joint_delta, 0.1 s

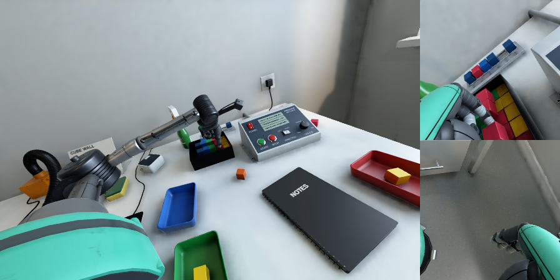R joints 51 109 -111 140 -17 -32 97, 168 -340 517, -33 0 -94, 94 0 -33, 96, tips 15 -12 123, 21 106 124, 4 106 125, -13 107 122, -28 104 102. L joints 82 84 -53 113 48 -91 81, 552 474 812, 5 7 -100, -56 -83 -8, 11, tips 15 -28 124, 15 -65 125, 7 -44 68, -10 -40 61, -21 -39 55. Torso joints 78. Base. Head 48 15. Camera 233 69 1117, 50 72 -48, 69 -67 -28

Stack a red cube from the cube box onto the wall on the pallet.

R500489497492501497502500t500500500 L526494494484507489479489t501488497i502511497m500500497r500499497l500500498 T504 B500500500 E500501
